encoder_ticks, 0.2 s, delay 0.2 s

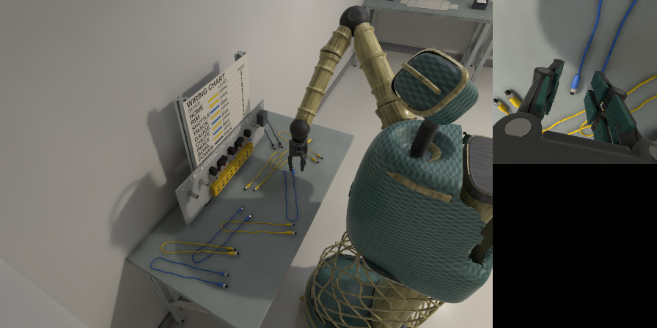R joints 139 34 27 141 -83 -45 148, 474 -189 79, 1 -4 -100, 92 39 -1, 42. Torso joints 598. Base. Camera 192 824 1109, 35 -63 -70, -89 -44 -5
3630,2440,2358,3650,1102,1530,3732,42,598,0,0,2048

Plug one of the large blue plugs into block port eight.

3614,2431,2352,3643,1081,1543,3740,28,598,0,0,2048
